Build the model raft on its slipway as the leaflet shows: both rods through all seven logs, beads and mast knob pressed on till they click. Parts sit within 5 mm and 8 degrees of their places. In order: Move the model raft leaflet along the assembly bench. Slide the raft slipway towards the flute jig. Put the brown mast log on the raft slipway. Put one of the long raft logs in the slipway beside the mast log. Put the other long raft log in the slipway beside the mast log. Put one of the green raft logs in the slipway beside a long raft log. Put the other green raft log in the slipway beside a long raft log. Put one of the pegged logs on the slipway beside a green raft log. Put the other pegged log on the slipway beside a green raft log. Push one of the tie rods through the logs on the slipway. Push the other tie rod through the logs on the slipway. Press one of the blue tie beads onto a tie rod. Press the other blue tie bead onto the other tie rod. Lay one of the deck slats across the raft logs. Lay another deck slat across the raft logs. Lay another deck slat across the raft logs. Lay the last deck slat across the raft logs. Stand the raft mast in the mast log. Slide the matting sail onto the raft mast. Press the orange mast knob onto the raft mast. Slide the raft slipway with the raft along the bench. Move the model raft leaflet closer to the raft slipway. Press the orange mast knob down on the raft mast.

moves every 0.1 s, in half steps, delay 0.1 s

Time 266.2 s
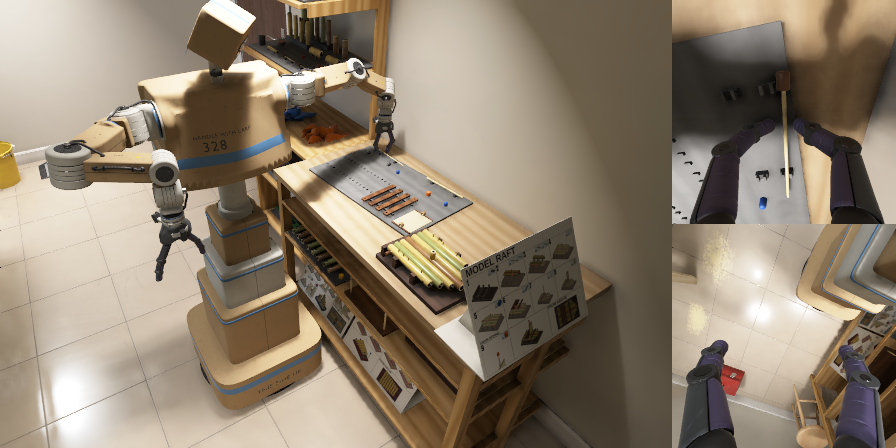C538 R391722490494600501560503580126t500426646i500574647e346638479 L554752713503600495586500551020t500519646i500482646e513654684

Li500499501
hold
hold
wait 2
Lt500495500i500505500
hold
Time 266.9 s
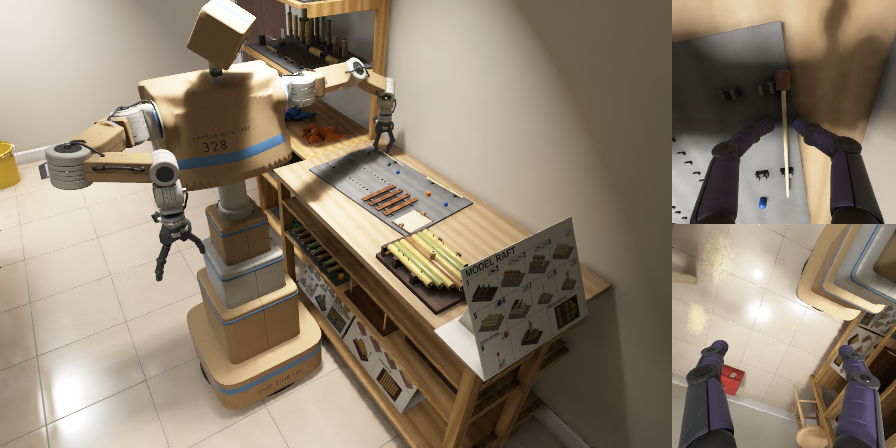C538 R391722490494600501560503580126t500426646i500574647e346638479 L554752713503600495586500551020t500518646i500482647e513653684

hold
Lt500495500i500505500
Li500505500
Lt500496500i500505500
Lt500495500i500505500
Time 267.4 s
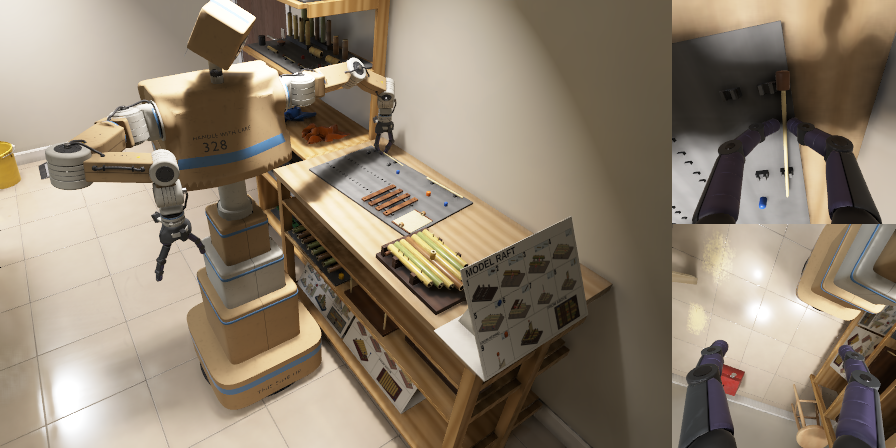C538 R391722490494600501560503580126t500426646i500574647e346638479 L554752713503600495586500551005t500511646i500489647e513653684

Lt500500501i500505500
Lt500501500i500505500
Lt500490495i500515493
Lt500478487i500529481
Lt500468480i500539469
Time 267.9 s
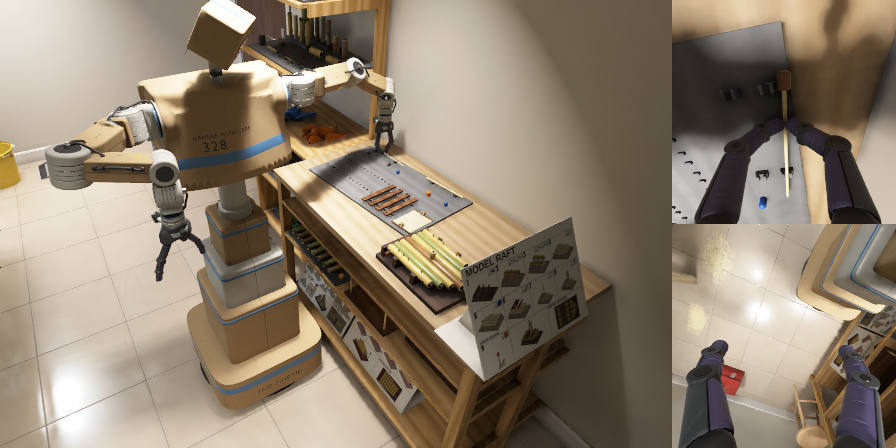C538 R391722490494600501560503580126t500426646i500574647e346638479 L554752713503600495586500551000t500510646i500494646e513653684

Lt500470481i500538471
hold
Lt500477486i500532477
Lt500481489i500528482
Lt500504502i500496502
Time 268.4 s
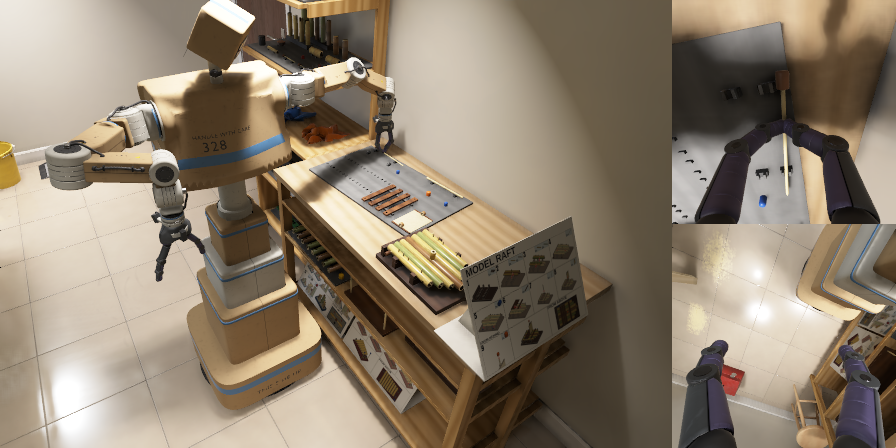C538 R391722490494600501560503580126t500426646i500574647e346638479 L554751713503600495586499551000t500505644i500497644e513653684

Lt500499500i500504499
Li500503500
Lt500499500
L498500500
L498498498i500503499
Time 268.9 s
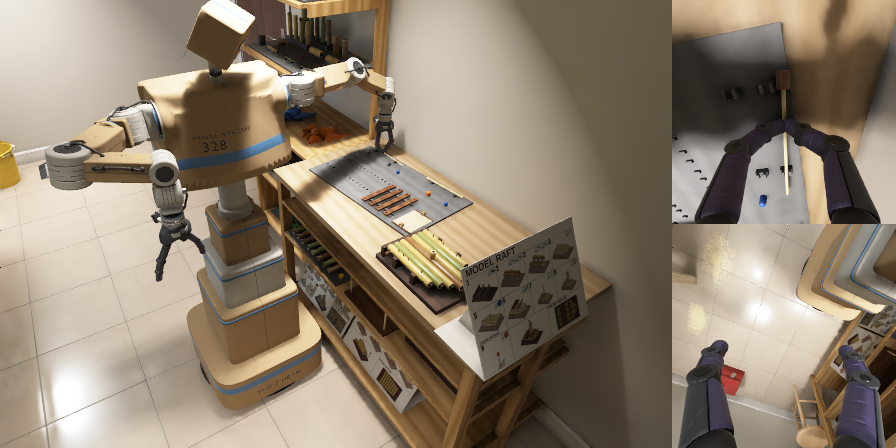C538 R391722490494600501560503580126t500426646i500574647e346638479 L554751713503600495586500551000t500507645i500497644e513653684

L502498492t500497499
L506498488i500504499
L505498484
L505498482
L507500484
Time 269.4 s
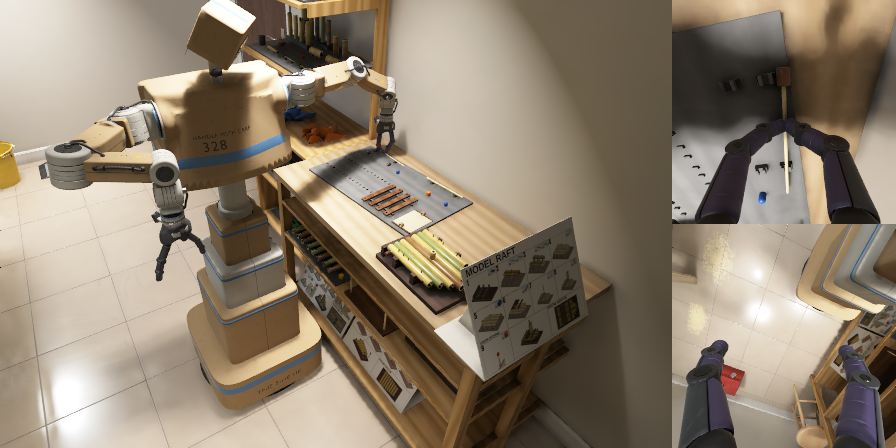C538 R391722490494600501560503580126t500426646i500574647e346638479 L556750710503600496586500551000t500507645i500497645e513652684

L505500486
L504500490t500497499
hold
hold
L498498500500500500500
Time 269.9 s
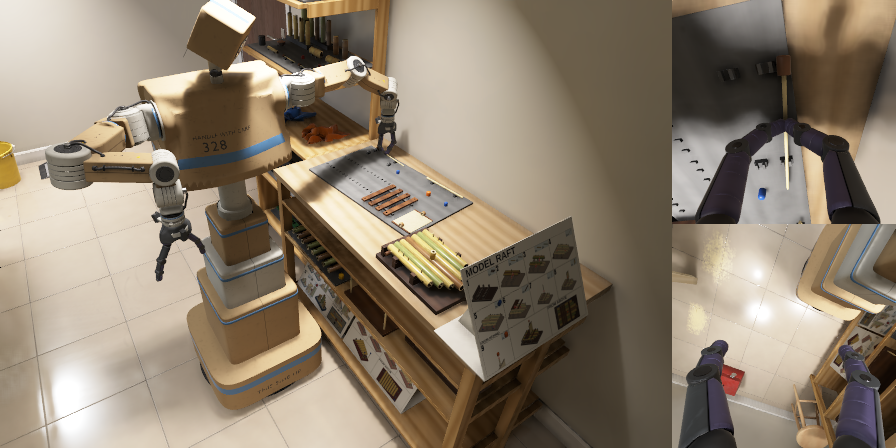C538 R391722490494600501560503580126t500426646i500574647e346638479 L556750708503600496586500551000t500507645i500497645e513652684

hold
L498498500
Lt500496499i500505498
L498496500
hold
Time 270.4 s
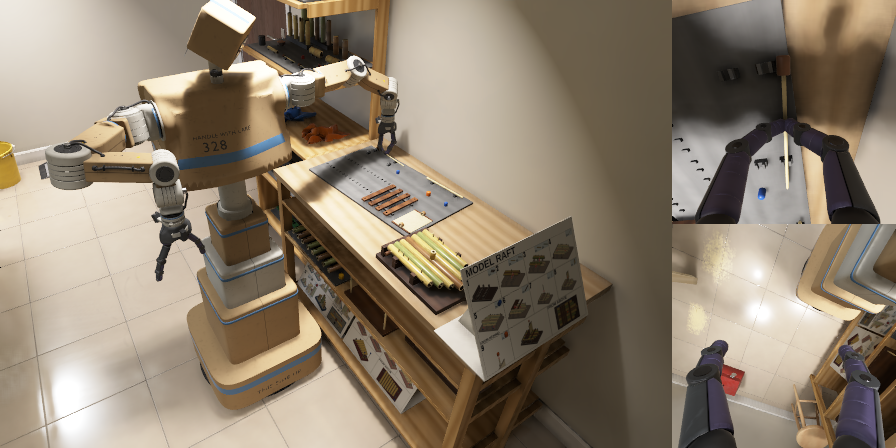C538 R391722490494600501560503580126t500426646i500574647e346638479 L557750709503600496586500551000t500507645i500496645e513652684

hold
L496498500
hold
Lt500497498i500504498
Lt500501499i500499499
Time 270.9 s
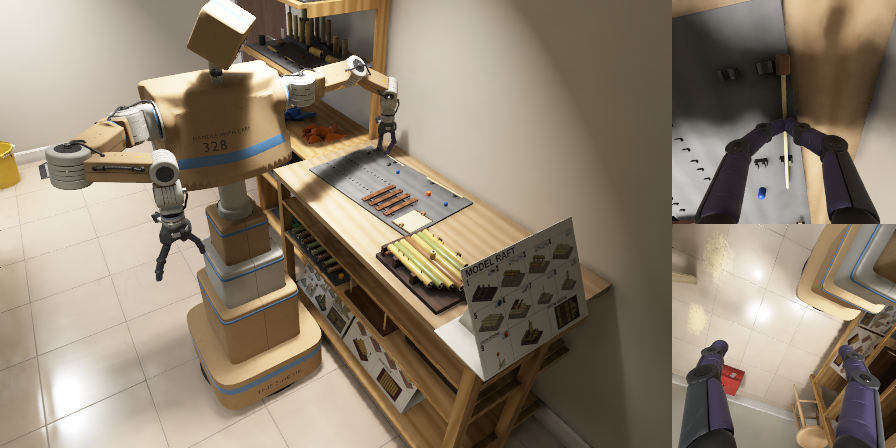C538 R391722490494600501560503580126t500426646i500574647e346638479 L557750709503600496586500551000t500507645i500496645e513652684

Lt500506500i500492501
Lt500508501i500490502
hold
Li500495501
hold
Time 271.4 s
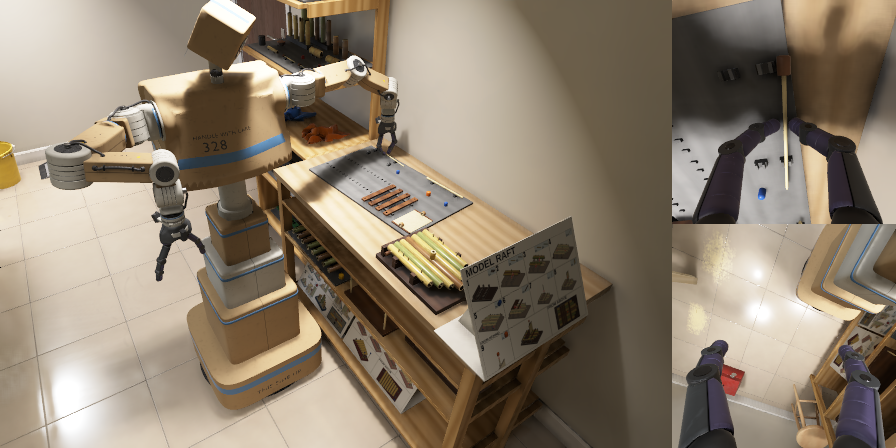C538 R391722490494600501560503580126t500426646i500574647e346638479 L556750709503600496586500551010t500514646i500487647e513652684

hold
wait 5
L498494500
L500494496500500498500
L502494490
L507496480
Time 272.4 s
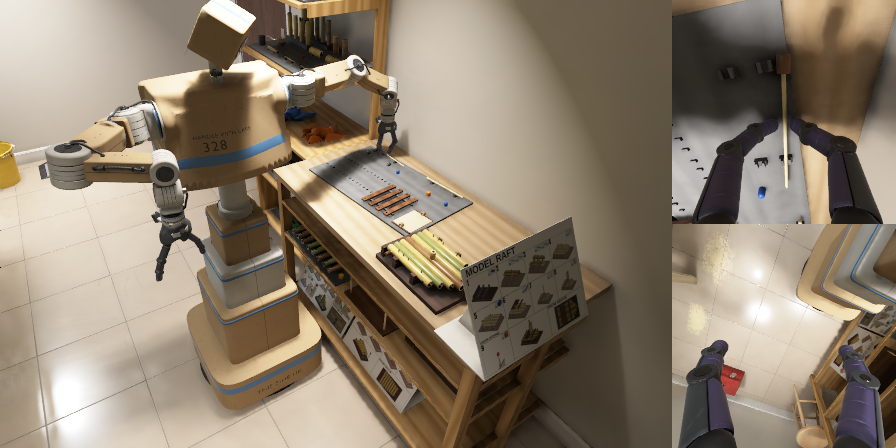C538 R391722490494600501560503580126t500426646i500574647e346638479 L557750708504600496586499551012t500515646i500486647e513651684

L515498469
L521500465
L521500467
L515500473
L505498486
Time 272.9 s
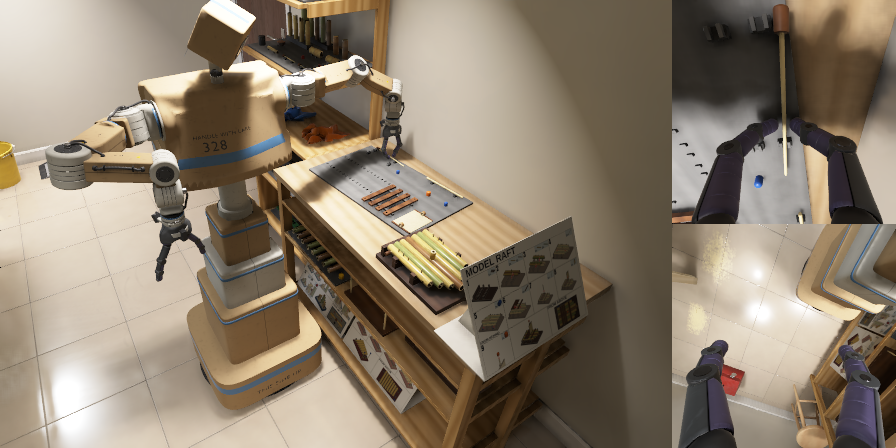C538 R391722490494600501560503580126t500426646i500574647e346638479 L562750700504600496586499551012t500515646i500486647e515651682

hold
hold
L498498500
L498502500
L498504500
L498504500
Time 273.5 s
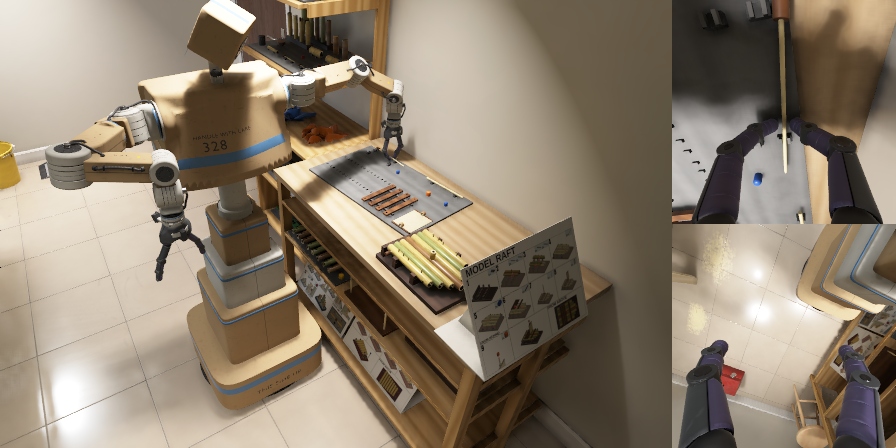C538 R391722490494600501560503580126t500426646i500574647e346638479 L562751699504600496586499551012t500515646i500486647e516652682

hold
hold
hold
Lt500495500i500505500
hold
Lt500495500
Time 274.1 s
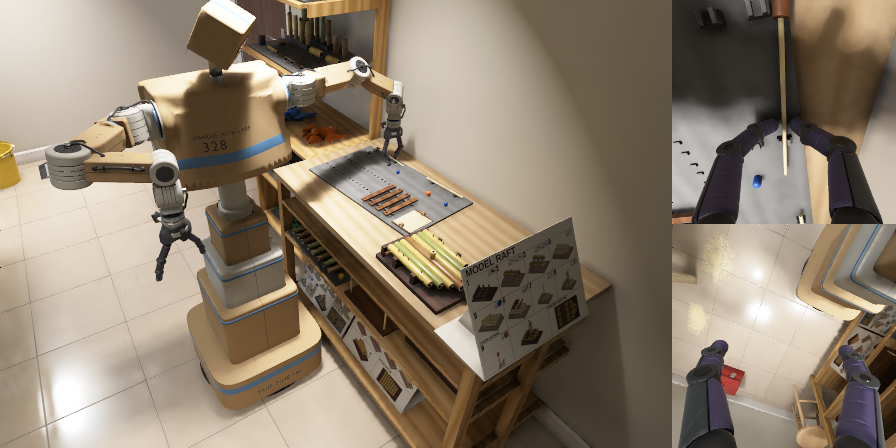C538 R391722490494600501560503580126t500426646i500574647e346638479 L562752699504600496586499551011t500514646i500486647e516652681

Lt500495500i500505500
Lt500495500i500505500
Lt500499499i500502499
Lt500489494i500518491
Lt500478486i500533479
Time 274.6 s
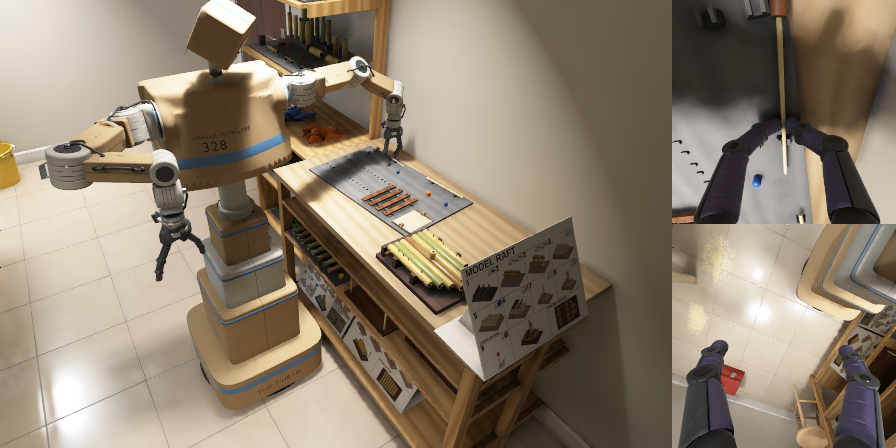C538 R391722490494600501560503580126t500426646i500574647e346638479 L562751699504600496586499551002t500509646i500491647e516652681

Lt500471481i500541469
hold
hold
L496488500
L498478500
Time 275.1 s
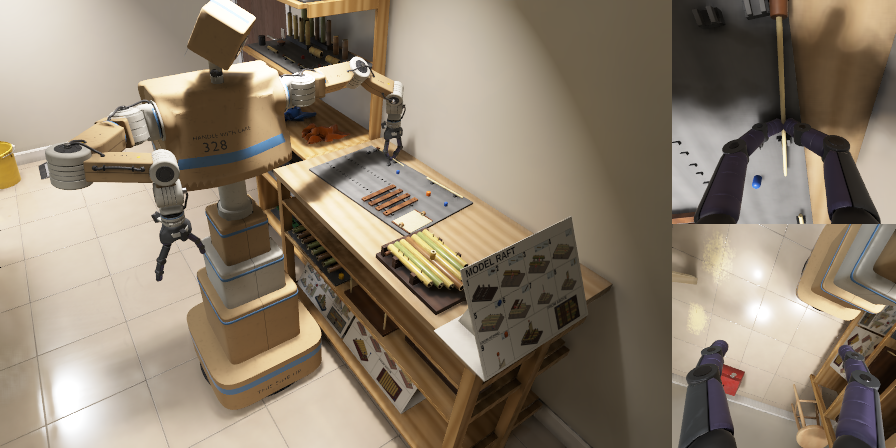C538 R391722490494600501560503580126t500426646i500574647e346638479 L563752699504600496586499551000t500507645i500493646e516652682

L498472500
L496468500
L496454500
L496444500
L498438500
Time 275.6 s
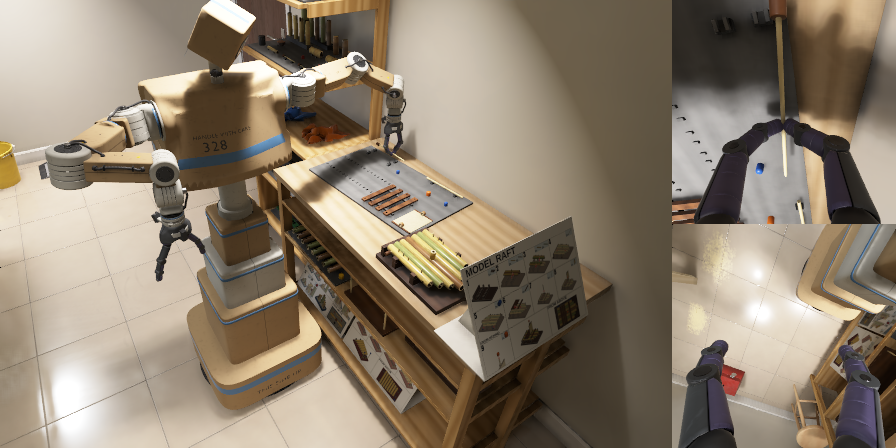C538 R391722490494600501560503580126t500426646i500574647e346638479 L563743699504600496586499551000t500507645i500492646e514645684

L498438500
L498444500
L496456500
L496474498
hold
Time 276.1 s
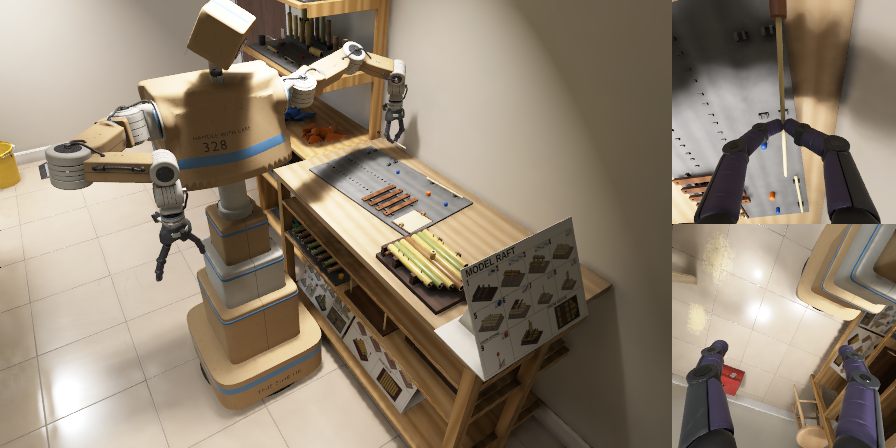C538 R391722490494600501560503580126t500426646i500574647e346638479 L562729699504600496586499551000t500507645i500492646e512638685

hold
hold
L498474500
L498446500e498480498
L496418496e498460494
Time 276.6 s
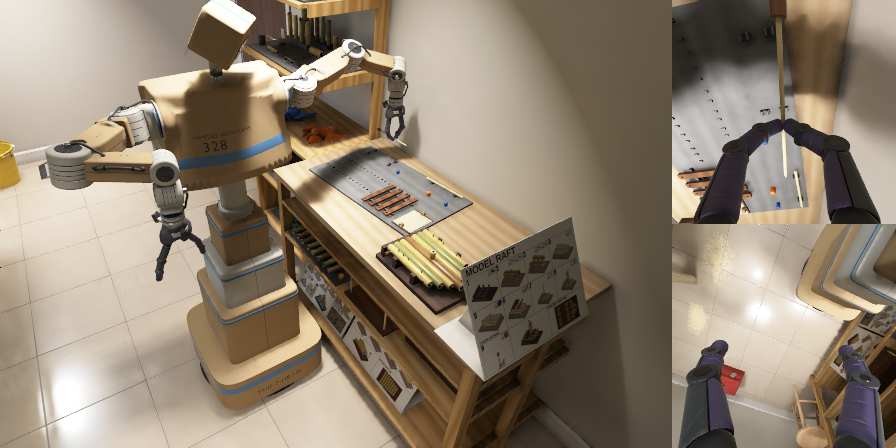C538 R391722490494600501560503580126t500426646i500574647e346638479 L563726699504600496586499551000t500507645i500492646e512637684

L497408486496498502500e499440484
L500444452492494508500e515456475
L507494416486488512500e529484473
L508536400485484515500
L506554402485486515500
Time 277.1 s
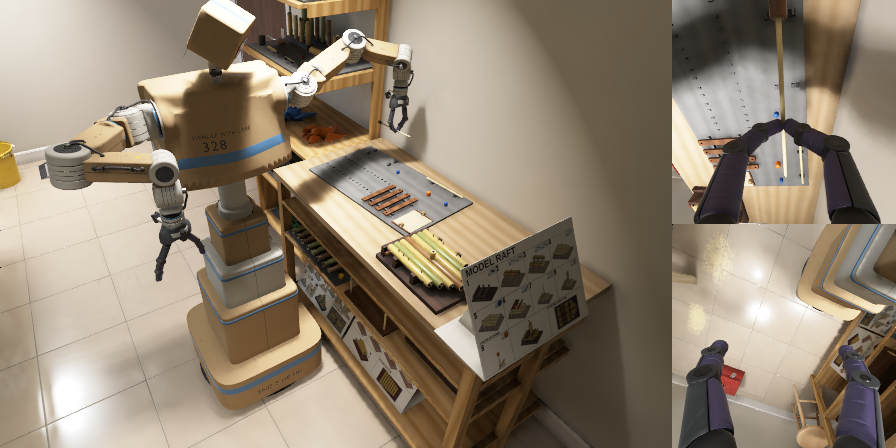C538 R391722490494600501560503580126t500426646i500574647e346638479 L563714686498599490582508557000t500507644i500492646e513627681

L502556400487486514500
L500552396487486514500
L496546392489488514500
L494538392491488514500
L492534388491488516500t500474483
